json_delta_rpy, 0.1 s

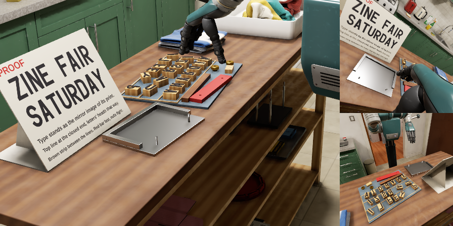R 345 165 234, 0 0 -100, 100 0 0, 96, tips 15 -12 123, 21 106 124, 4 106 125, -13 107 122, -28 104 102. Base. Camera -489 1127 664, 64 -65 -41, -73 -69 -5

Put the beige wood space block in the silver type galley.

{"arm": {"position": {"x": 0.4, "y": 0.0, "z": -0.1}, "middle": {"middle_x": 0.0, "middle_y": -2.0, "middle_z": 0.0}}}
